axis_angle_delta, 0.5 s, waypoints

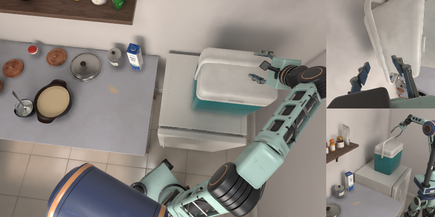R 621 227 479, 30 54 -78, -56 -56 -61, 75. Camera 100 167 1157, 17 22 -96, 78 -62 0

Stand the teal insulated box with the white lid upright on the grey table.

position: 2.0 3.4 -5.7; gripper: 5.4
